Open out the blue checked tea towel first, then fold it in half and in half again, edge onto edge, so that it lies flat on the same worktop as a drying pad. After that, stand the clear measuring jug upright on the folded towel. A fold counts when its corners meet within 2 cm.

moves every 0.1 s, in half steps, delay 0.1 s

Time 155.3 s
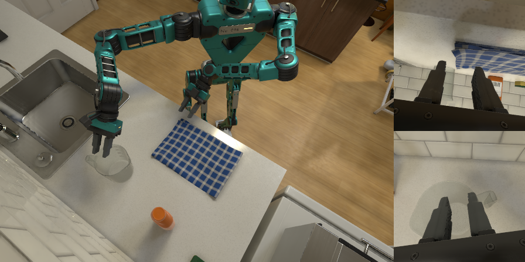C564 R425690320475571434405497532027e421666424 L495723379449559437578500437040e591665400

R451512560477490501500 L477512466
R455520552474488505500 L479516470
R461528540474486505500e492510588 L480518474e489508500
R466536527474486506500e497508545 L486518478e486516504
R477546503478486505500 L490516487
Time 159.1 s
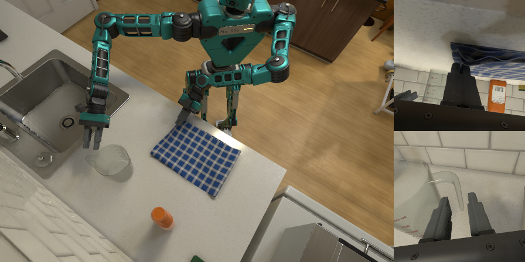C564 R409706330489542410401500512027e415668452 L489728370450559437578500438002e585669401

L501496502
hold
L500500500
hold
L500500500500502500512
L500500500
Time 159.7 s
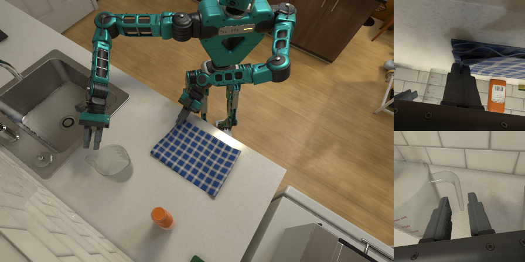C564 R409706330489542410401500512027e415668452 L489727371450559437578500437002e585668401

hold
hold
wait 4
L498496501500498500486
L499492503
hold
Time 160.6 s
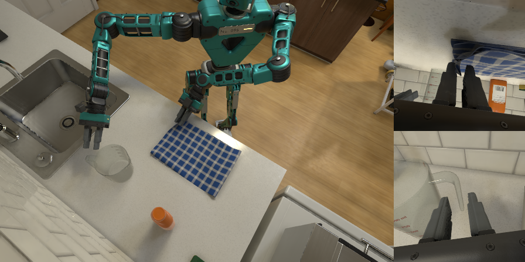C564 R409706330489542410401500512027e415668452 L489727371449559437578500437013e585668401

hold
hold
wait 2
L502504499
L502510499499500503500
L503514501
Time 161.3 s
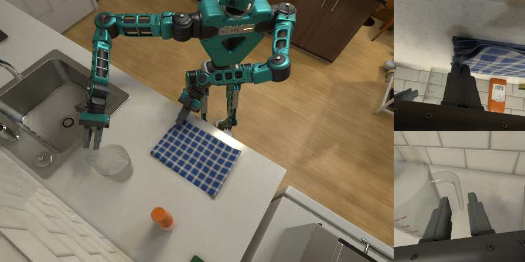C564 R409706330489542410401500512027e415668452 L489726371450559437578500437002e585668401

L504516500
L504514500
L503512501
hold
hold
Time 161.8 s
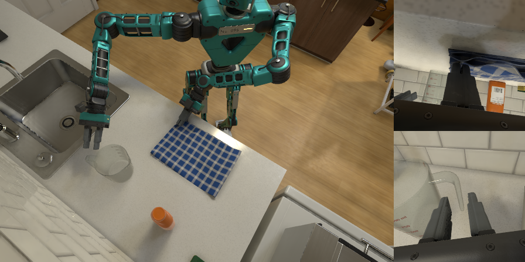C564 R409706330489542410401500512027e415668452 L490730371449558437578501437002e586671401

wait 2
L502502499499500498540
L504502498499500498540
L506502498502500499540
L507500495502500499540
L505500496500500500540
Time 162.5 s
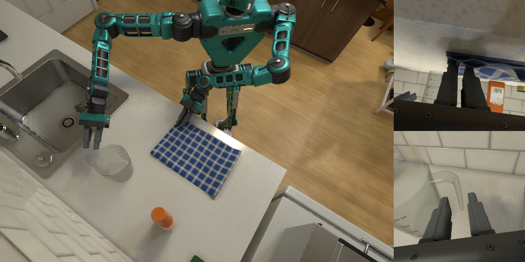C564 R409706330489542410401500512027e415668452 L490731371449559437578500437017e587671401

L505500496500500500540
L507500495500500500540
L507500495500500500540
L506500498499500498535
L506500498
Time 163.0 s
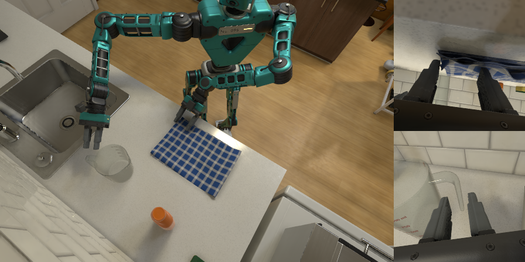C564 R409706330489542410401500512027e415668452 L492731370449559437578500437062e588670400

L506500498
hold
L502500499
hold
hold
hold
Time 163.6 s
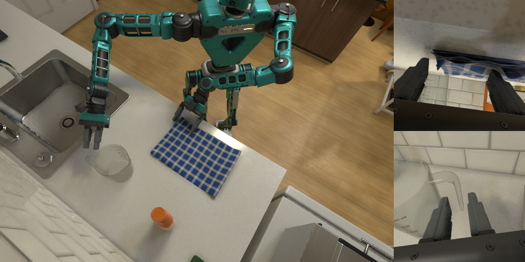C564 R409706330489542410401500512027e415668452 L493731369450559437578499437088e589670400

L501496497506500508500
L505492496511498517500
L508490492516496522500
L510488492519496525500
L516488487515498520500
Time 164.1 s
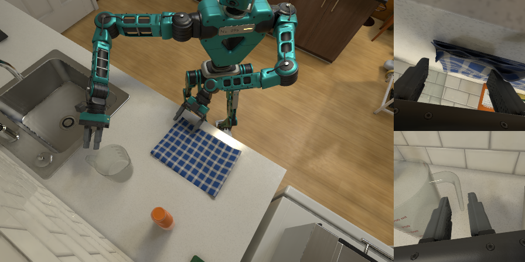C564 R409706330489542410401500512027e415668452 L494729368443558441578515440088e594672399

L526492478508498514500
L527500476502500504500
L523506477494500492500
L513510486488500481500
L501512497483500475500
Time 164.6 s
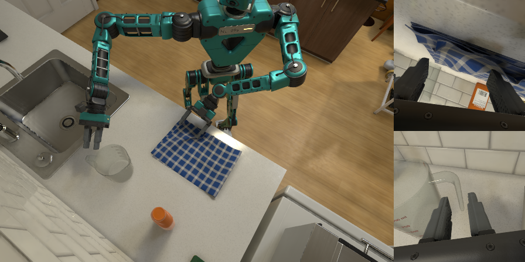C564 R409706330489542410401500512027e415668452 L500728362442557442578520441088e602673399

L493512505484500477500
L487510510488500481500
L480506515493500490500
L475500519
L476498521503500503500
